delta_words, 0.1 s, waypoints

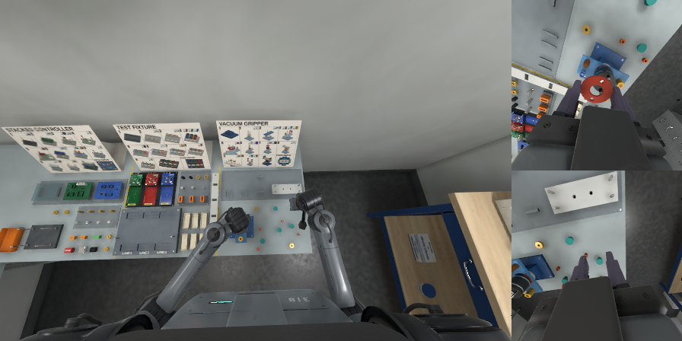R 195 824 91, 0 100 0, 100 0 3, 35. L -69 804 22, -3 100 0, 29 1 -96, 57. Base. Camera 981, 0 95 31, 100 0 0

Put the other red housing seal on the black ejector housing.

R away 1 tipaway 0 L left 6 down 16 near 26 tipaway 0 close 11 B500500500
